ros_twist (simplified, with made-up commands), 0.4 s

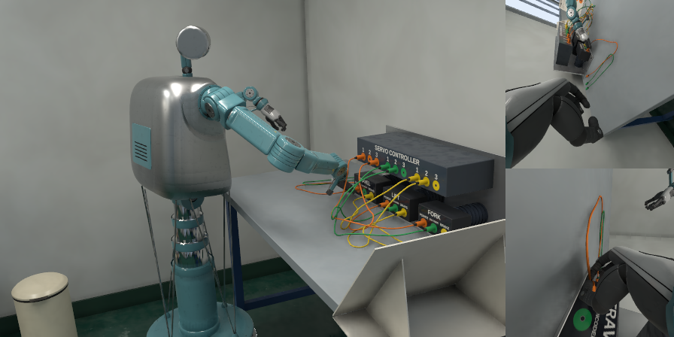R 529 -368 25, 68 -18 -71, 25 97 0, 0, tips 19 37 105, 20 52 107, 7 44 63. L 591 158 187, 50 0 -86, -1 100 0, 12, tips 18 -28 106, 17 -66 108, 7 -44 74. Base. Camera -778 -1724 653, 52 81 -26, 83 -55 -7

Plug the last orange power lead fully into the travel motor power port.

right_twist: {linear: {x: -0.015, y: 0.006, z: -0.005}, angular: {x: 0.00, y: 0.00, z: 0.00}}
right_gripper: {position: 0.008}
right_thumb: {thumb_x: -0.003, thumb_y: -0.033, thumb_z: 0.009}
right_index: {index_x: -0.007, index_y: 0.048, index_z: 0.011}
right_middle: {middle_x: 0.000, middle_y: -0.002, middle_z: 0.018}
left_twist: {linear: {x: 0.000, y: 0.000, z: 0.000}, angular: {x: 0.00, y: 0.00, z: 0.00}}
left_gripper: {position: 0.013}
left_thumb: {thumb_x: 0.000, thumb_y: 0.000, thumb_z: 0.000}
left_index: {index_x: 0.000, index_y: 0.000, index_z: 0.000}
left_middle: {middle_x: 0.000, middle_y: 0.000, middle_z: 0.000}
cmd_vel: {linear: {x: 0.000, y: 0.000}, angular: {z: 0.000}}
